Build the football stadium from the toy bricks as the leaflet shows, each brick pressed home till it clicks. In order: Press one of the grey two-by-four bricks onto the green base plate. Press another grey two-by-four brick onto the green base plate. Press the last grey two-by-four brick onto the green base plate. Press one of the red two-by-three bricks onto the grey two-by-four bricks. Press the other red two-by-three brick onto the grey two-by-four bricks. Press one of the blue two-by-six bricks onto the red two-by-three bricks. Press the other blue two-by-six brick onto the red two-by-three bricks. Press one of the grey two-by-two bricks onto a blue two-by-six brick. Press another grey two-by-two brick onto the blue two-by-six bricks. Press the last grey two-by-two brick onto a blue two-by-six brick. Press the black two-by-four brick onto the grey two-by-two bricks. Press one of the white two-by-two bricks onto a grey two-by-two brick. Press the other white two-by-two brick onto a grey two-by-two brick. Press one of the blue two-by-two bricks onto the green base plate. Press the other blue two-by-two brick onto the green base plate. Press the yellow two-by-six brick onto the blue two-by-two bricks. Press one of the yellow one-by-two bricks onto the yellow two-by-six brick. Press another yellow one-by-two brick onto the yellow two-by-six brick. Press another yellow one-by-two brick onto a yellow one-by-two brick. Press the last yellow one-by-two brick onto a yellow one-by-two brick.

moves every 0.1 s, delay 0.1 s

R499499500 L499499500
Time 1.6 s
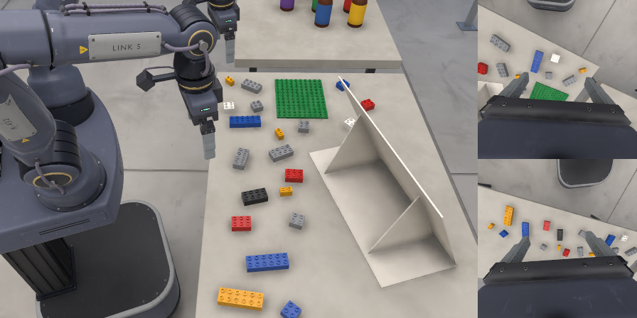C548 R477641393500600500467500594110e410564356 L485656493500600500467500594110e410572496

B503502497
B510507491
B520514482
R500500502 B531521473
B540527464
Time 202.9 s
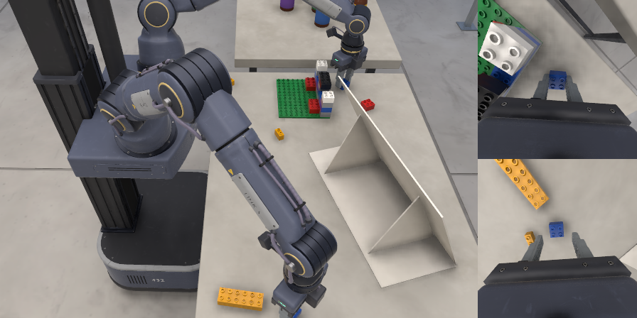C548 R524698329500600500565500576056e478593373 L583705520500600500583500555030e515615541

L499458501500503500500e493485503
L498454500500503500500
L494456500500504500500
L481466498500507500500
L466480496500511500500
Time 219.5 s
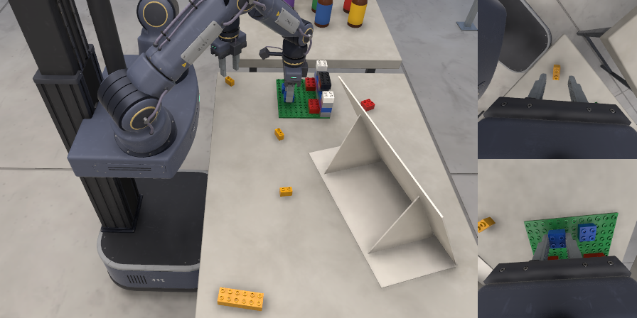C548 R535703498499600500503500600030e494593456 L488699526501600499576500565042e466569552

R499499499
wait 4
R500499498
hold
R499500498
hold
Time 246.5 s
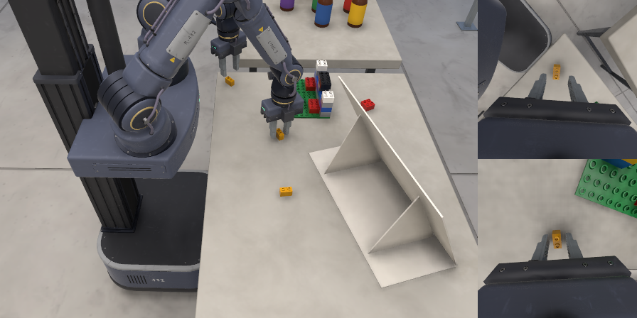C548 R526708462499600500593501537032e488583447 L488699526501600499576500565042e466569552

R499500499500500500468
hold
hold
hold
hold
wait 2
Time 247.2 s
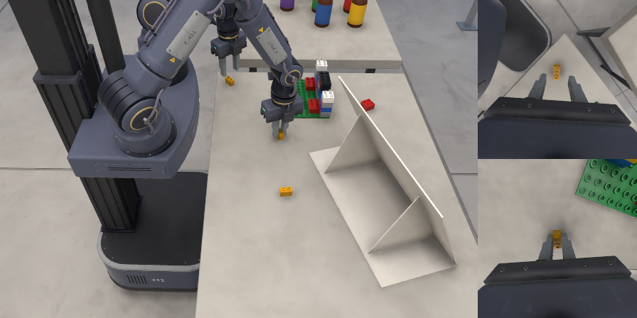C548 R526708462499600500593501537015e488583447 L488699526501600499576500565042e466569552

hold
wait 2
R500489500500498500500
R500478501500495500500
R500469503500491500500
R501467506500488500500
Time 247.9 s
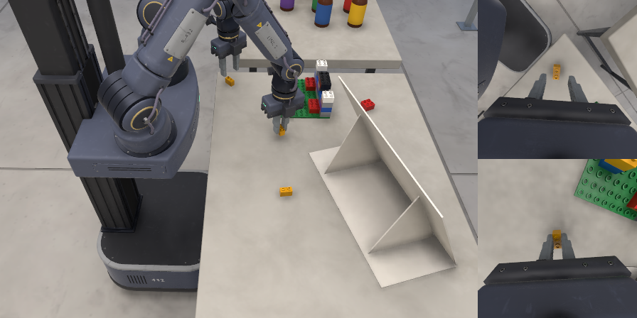C548 R526703462499600500591501542014e485580446 L488699526501600499576500565042e466569552

R502474511500486500500
R503485515500484500500
R504492518500483500500
R505495519500483500500
R505496521501482500500
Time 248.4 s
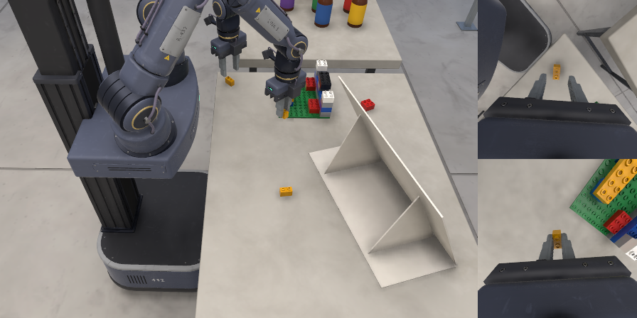C548 R528693469500600499576501565014e481576444 L488699526501600499576500565042e466569552

R505496522501482500500
R505496521500483500500
R505496521500483500500
R505496521500483500500
R505496522501483500500
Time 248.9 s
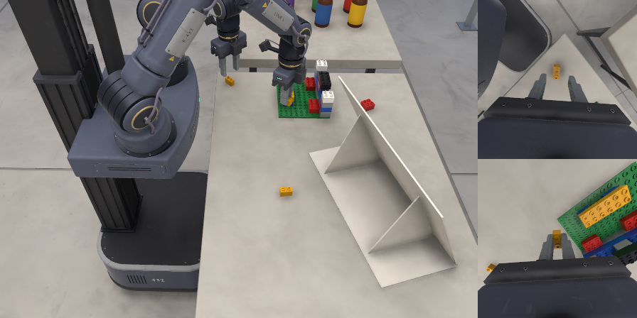C548 R531691481499600499551501586014e484579447 L488699526501600499576500565042e466569552

R505496521501483500500
R505496521500482499500
R504496521500482499500
R504498519500483500500
R503503515501485500500
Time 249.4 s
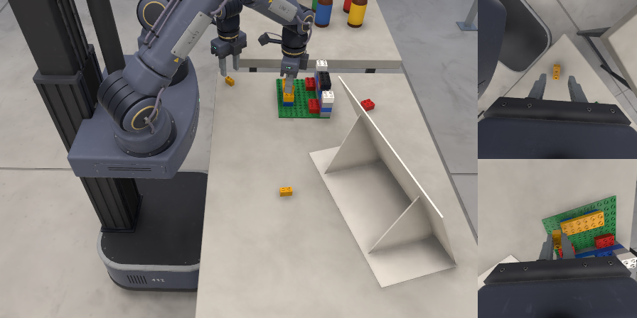C548 R534689492500600499522501598014e487583450 L488699526501600499576500565042e466569552

R502508510501487500500
R501510505500490500500
R500510501500493500500
R499506500500496500500
hold
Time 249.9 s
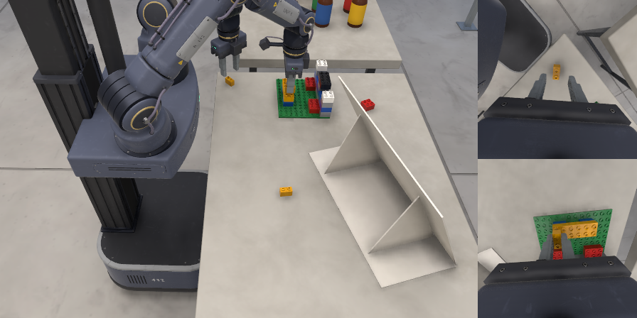C548 R535694496499600500503500600014e490587453 L488699526501600499576500565042e466569552

hold
R499500499
hold
R499501499
R499501498500500499500
R499502498
R499502499
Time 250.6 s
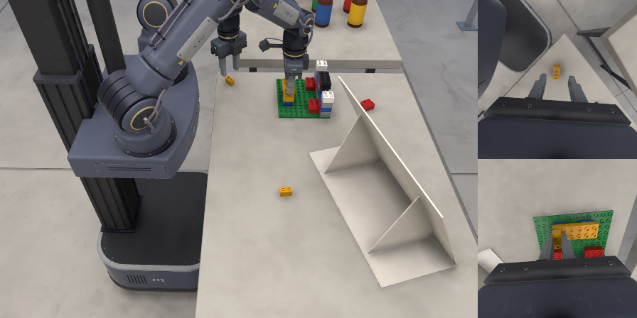C548 R535695496500600500502500600014e491588453 L488699526501600499576500565042e466569552

hold
R499501499
R499502499
R499502499
R499501499
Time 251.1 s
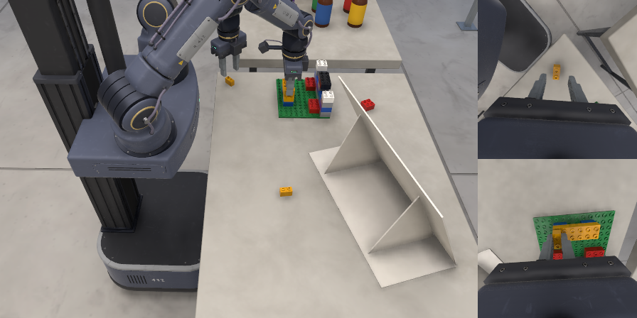C548 R535696496500600500502500600014e491588453 L488699526501600499576500565042e466569552

R499501499
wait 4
R499501499
R499502499
R499503500
R499504500
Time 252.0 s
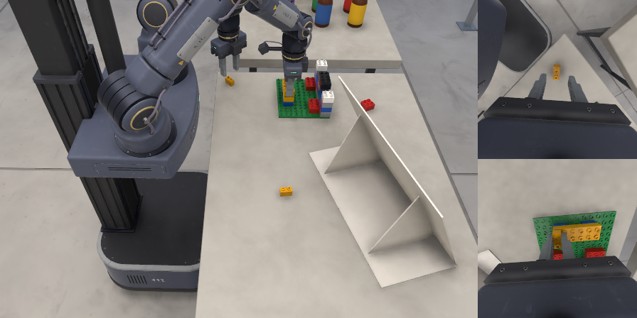C548 R535696496500600500502500600014e491589453 L488699526501600499576500565042e466569552

R499504499
R499503499501500500500
R499504499
R499505499
R499506499
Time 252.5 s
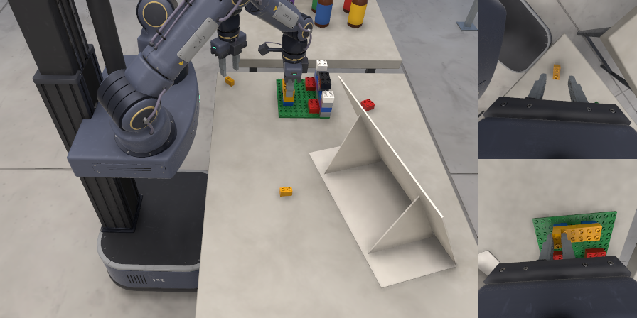C548 R535697496500600500502500600014e491589453 L488699526501600499576500565042e466569552

R499507499
R499508499
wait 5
R499506499
R499504499
R499501499
R499500499500500500515
R499499499
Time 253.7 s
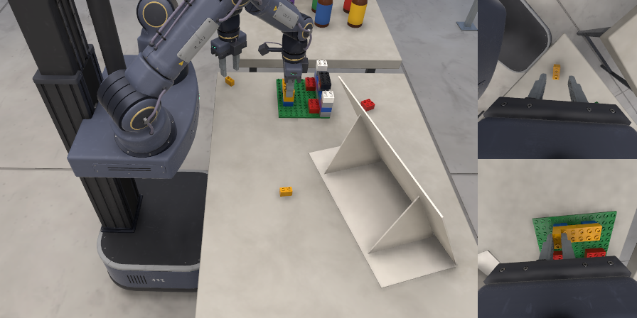C548 R535697496500600500502500600014e491589453 L488699526501600499576500565042e466569552

hold
hold
hold
hold
hold
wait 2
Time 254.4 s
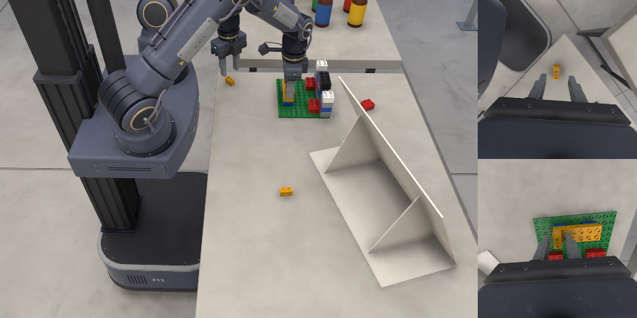C548 R535697496500600500502500600029e491589453 L488699526501600499576500565042e466569552

hold
R499490500
R499480498500500500504
R497476488
R494479475500499500503
R492488464
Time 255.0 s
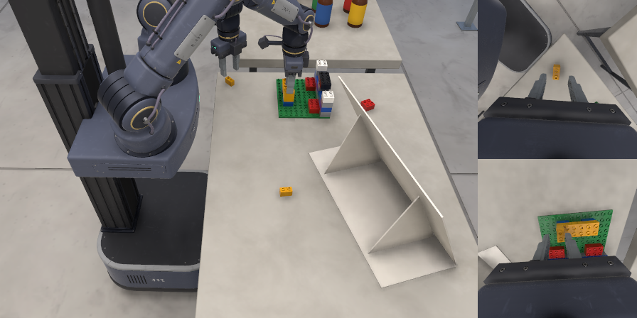C548 R534690492500600500502500600029e489585450 L488699526501600499576500565042e466569552

R491497459500499500500
R490502456500498500500
R490502455500498500503
R491502456
R491502455500499500504
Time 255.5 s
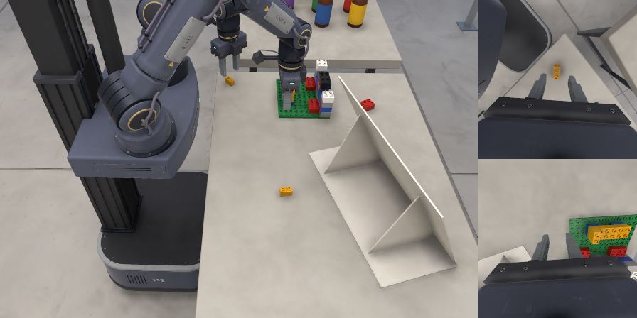C548 R530689471500600500499500600032e485577436 L488699526501600499576500565042e466569552

R492503456
R494503456499498500505
R496504456499498500500
R497504455500498500500
R498504455500498500500
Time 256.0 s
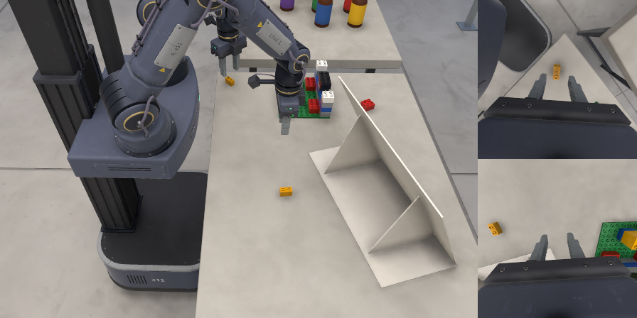C548 R527691448500600500496500600037e481574423 L488699526501600499576500565042e466569552

R498504456
R499504456500498500500
R499504455500498500504
R499505455500498500500
R500504456499498500500
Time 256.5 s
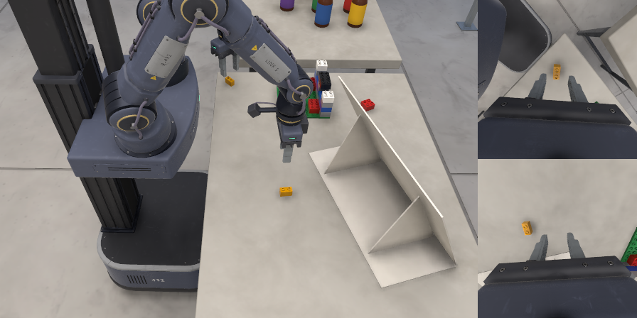C548 R526693425500600501493499600037e479574410 L488699526501600499576500565042e466569552

R500505461
R500506466500499500500
R499508478500499500500
R499509489
R499506496
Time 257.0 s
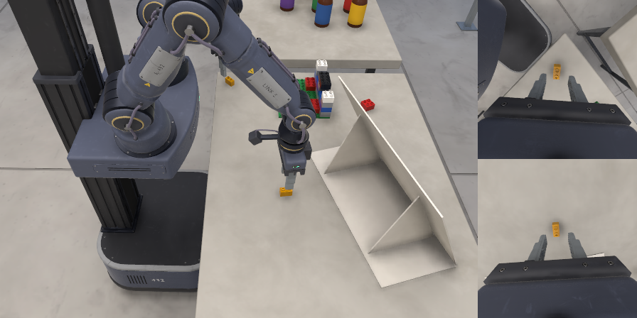C548 R526697408500600500490500600041e479576401 L488699526501600499576500565042e466569552

R499502499
hold
hold
hold
L499503500
L498507499
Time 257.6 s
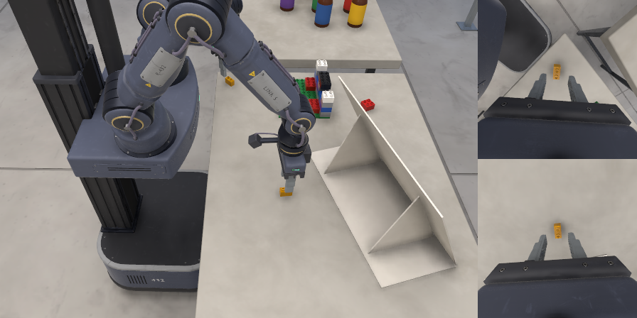C548 R526698408500600500490500600041e480577401 L488699526501600499576500565042e466569552

L498511499500500501500
L498513499500500501492
L499515499
L499514499500500500490
L499510500
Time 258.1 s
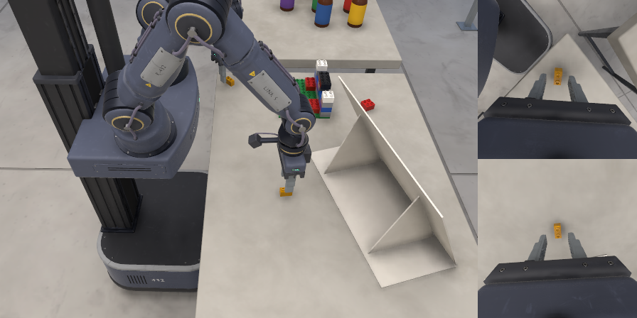C548 R526698408500600500490500600041e480577401 L488705525500600499576500565042e475572549

L499506500
L499503500
Le504502501
hold
L499500501501500500468
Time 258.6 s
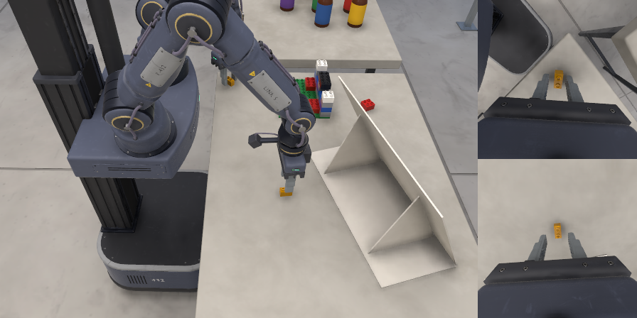C548 R526698408500600500490500600041e480576401 L488708525500600499576500565032e480574546

hold
hold
L500499500
hold
hold
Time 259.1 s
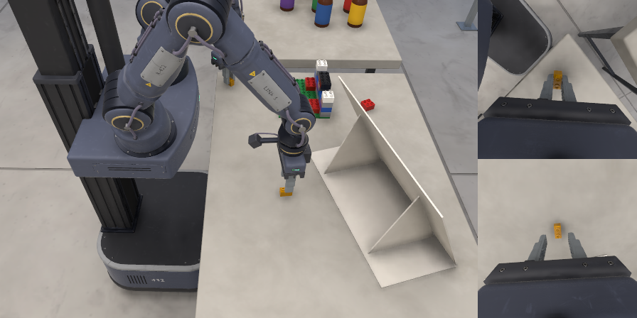C548 R526698408500600500490500600041e480576401 L488708525500600500576500565015e480574546

hold
hold
L499490500500498499500
L500480500500496499500
L502470499500494500500
L507466498500492501500
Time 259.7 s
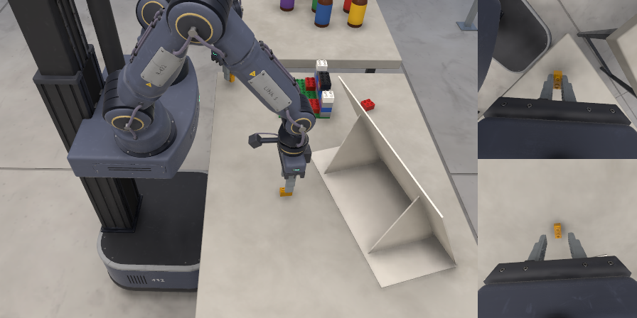C548 R526698408500600500490500600041e480576401 L488702525501600500573499568014e474572549

L517473496499489501500
L528484494499485500500
L537492492500483500500
L539495492500483500500
L539495492500483500500
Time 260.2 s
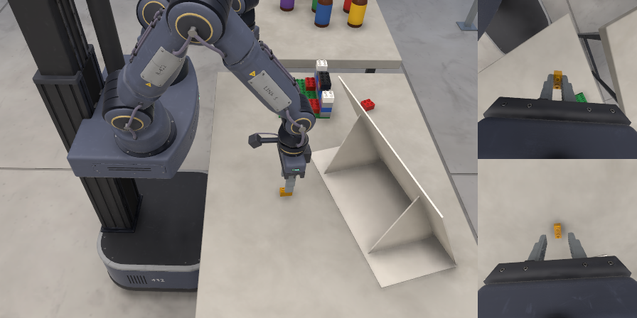C548 R526698408500600500490500600041e480576401 L501692522500600500555500583014e466569552

L540494492500483499500
L539494492500484499500
L540494493500483500500
L540494493500483500500
L539495492500483499500
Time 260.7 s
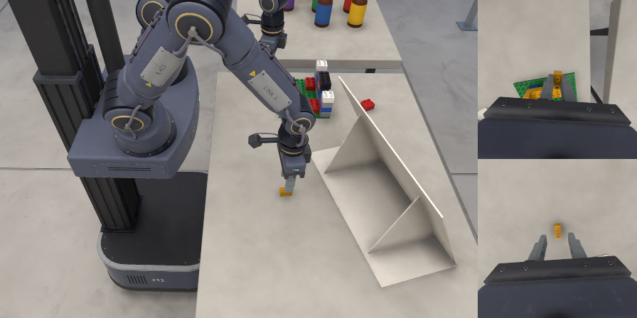C548 R526698408500600500490500600041e480576401 L520690519500600500530500595014e477573548

L531500493500485499500
L523505495500487499500
L512510498500491500500
L504512500500494500500
L499509501
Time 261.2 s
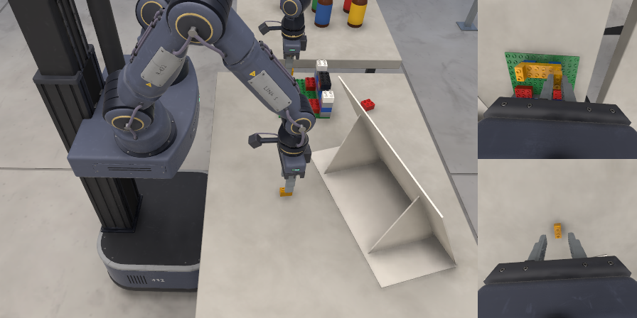C548 R526698407500600500490500600041e480576401 L536692516500600500504500600014e486577543

L498503500500499499500
hold
hold
hold
L500500500
L500502500
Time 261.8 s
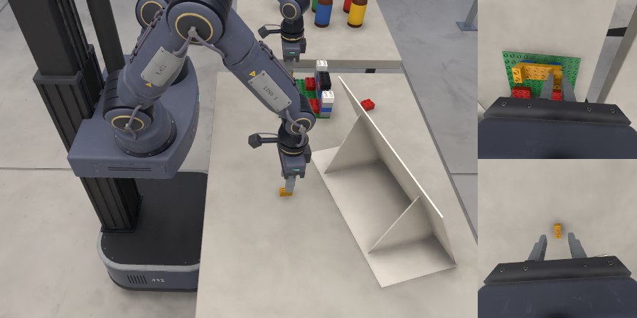C548 R526698408500600500490500600041e480576401 L535693516500600500502500600014e488578543

L499503500
L499503500
L499502500
L499502500
L499502501
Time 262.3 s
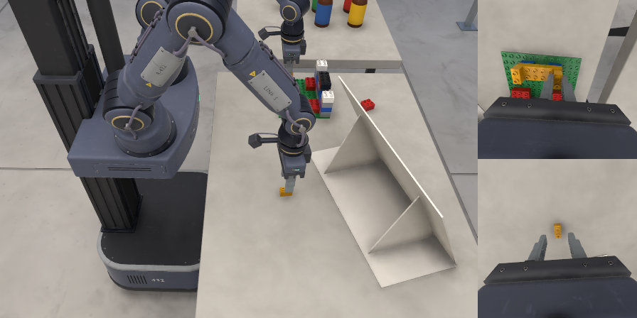C548 R526698408500600500490500600041e480576401 L535695516500600500502500600014e489579543

L499502500
L499501500
L499501500
hold
hold
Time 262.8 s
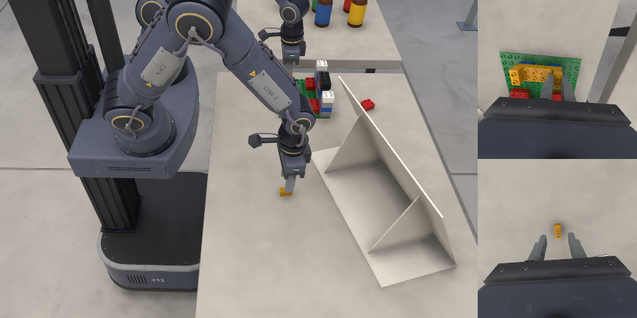C548 R526698408500600500490500600041e480576401 L535696516500600500502500600014e489579542

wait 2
L499501500
L499502500
L499503500
L499503500
L499503500
L499503500
L499504500
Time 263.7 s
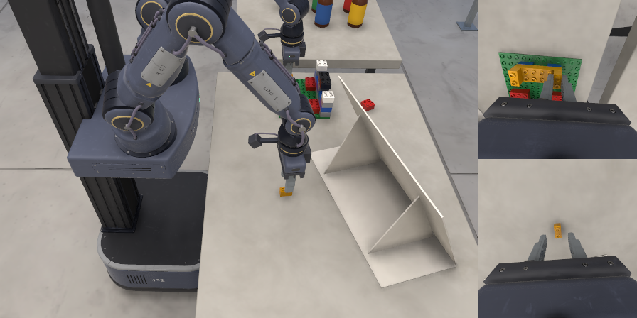C548 R526698408500600500490500600041e480576401 L535697516500600500502500600014e490580542

L499505500
hold
L499506500
L499507500
L499508500
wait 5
L499506500
L499504500
L499501500
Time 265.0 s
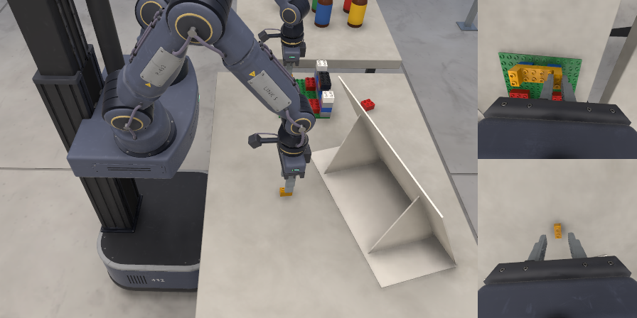C548 R526698407500600500490500600041e480576401 L535697516500600500502500600014e490580542

L499500500500500500515
L499499500
hold
hold
hold
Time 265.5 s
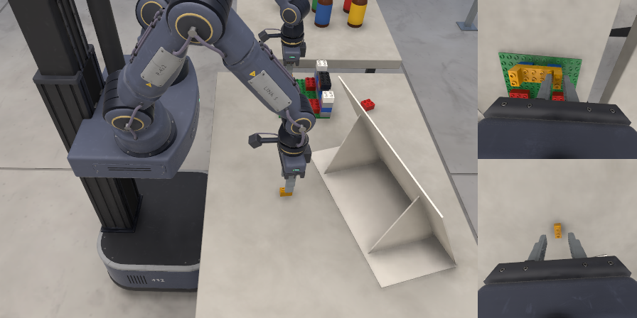C548 R526698407500600500490500600041e480576401 L535697516500600500502500600029e490580542

hold
L499498500
L499491500
L499481501500500500508
L496473507
L491471515500500500522
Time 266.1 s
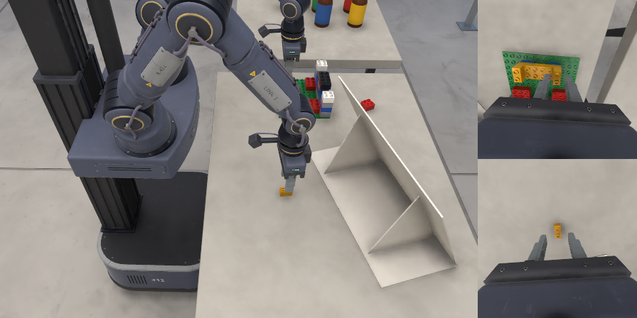C548 R526698408500600500490500600041e480576401 L535693516500600500502500600029e487578543

L486476525
L483482533500500500516
L481487536
L481488537500500500515
L482489536
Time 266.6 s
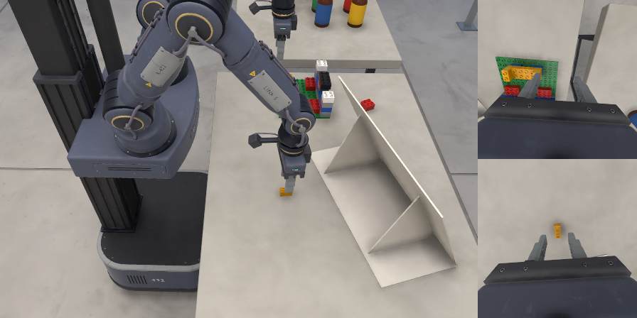C548 R526698408500600500490500600041e480576401 L529682529500600500502500600065e473571550

L482489535500500500515
L482488535
L482487535500500500511
L483488533
L485490527501500500505
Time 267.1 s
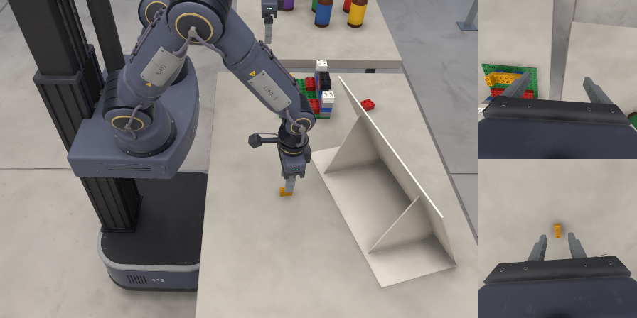C548 R526698408500600500490500600041e480576401 L520676548501600500503500600105e459568555

L489493521
L491494515
L495496507
hold
hold
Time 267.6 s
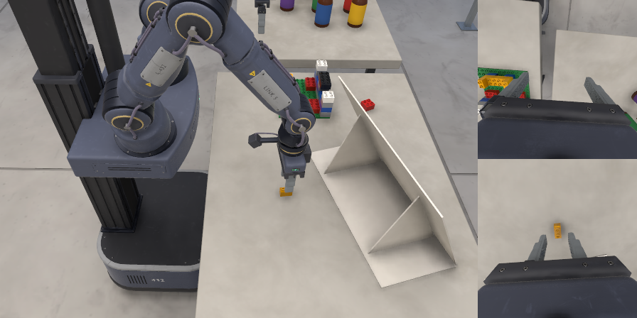C548 R526698408500600500490500600041e480576401 L515672557500600500503500600110e451566556

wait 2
R499503500 L499500500
R499507500
R499512500
R499514500500500500493
R499516500
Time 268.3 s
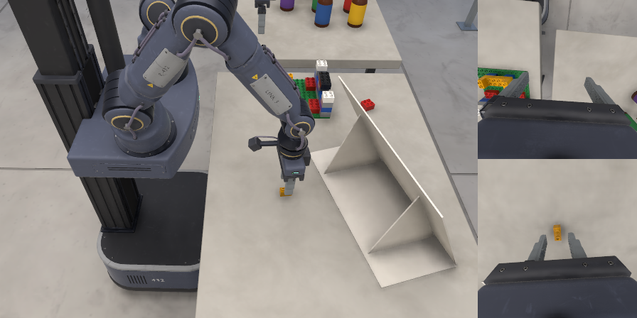C548 R526702408500600500490500600041e482578401 L515672558500600501503499600110e452566556

R499515500500500500491
R499512500
R499507500
hold
R499500500
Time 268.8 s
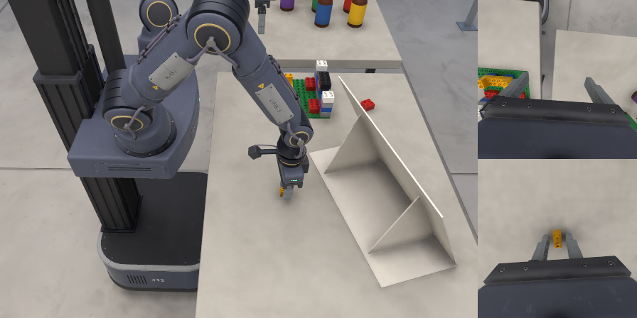C548 R526708408500600500490500600032e487582401 L515672558500600501503499600110e452566556

R500499500500500499468
hold
hold
R499500500
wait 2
R499489500
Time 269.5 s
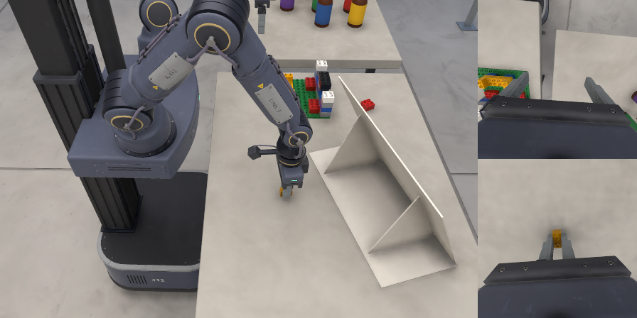C548 R526708408500600500490500600014e487581402 L515672558500600501503499600110e452566556

R499478500
R499467501 L499499500
R499461503500501501500
R500465516
R500476530500501500500
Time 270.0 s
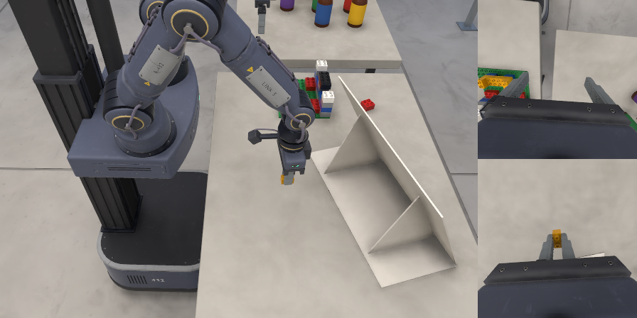C548 R526694409500600500491500600014e478575401 L515672558500600501503499600110e452566556

R500486540500501500500
R500492543500502500500
R500495544
R500495545
R499495545501501500500
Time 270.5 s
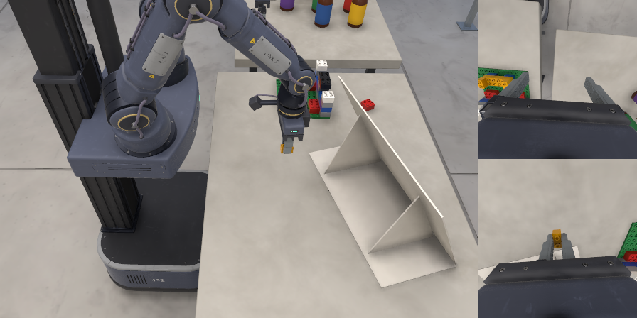C548 R527688430500600500493500600014e477572410 L515672558500600501503499600110e452566556

R500494545e506502519
R500494545500501500500
R501495545500501500500
R502495543
R503496544501501500500
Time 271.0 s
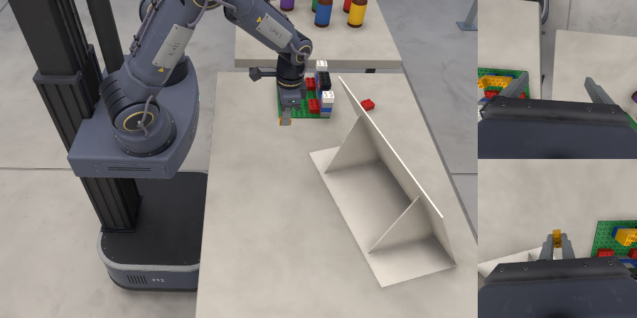C548 R527685451500600500495500600014e480572421 L515672558500600501503499600110e452566556

R503497544500502500500
R503497545
R504497544501501499500
R505498544501501499500
R505498544
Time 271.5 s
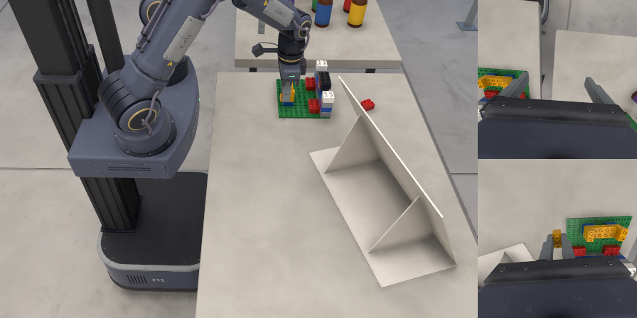C548 R530684477500600500498500600014e483576435 L515672558500600501503499600110e452566556

R505498543500501500500
R505498543
R505498544501501500500
R505498544501502500500
R505499543
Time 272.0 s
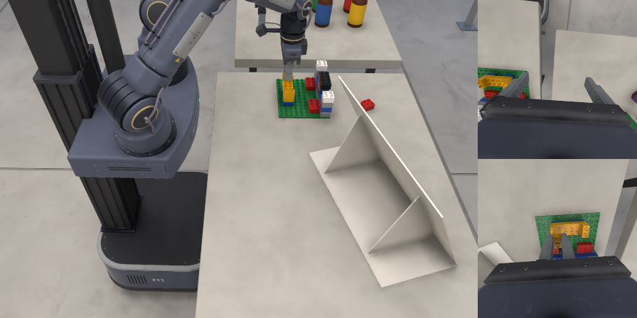C548 R533683500500600500500500600014e487583450 L515672558500600501503499600110e452566556

R505502538500501499500
R504507530500501499500
R502511516
R500513504501501500500
R499509499
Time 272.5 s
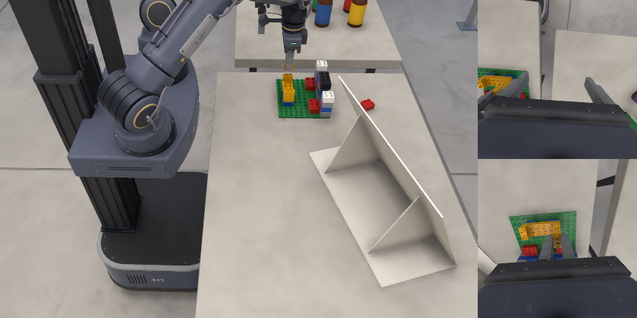C548 R535687516500600500501500600014e489592463 L515672558500600501503499600110e452566556

hold
hold
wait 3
R499498499
hold
hold
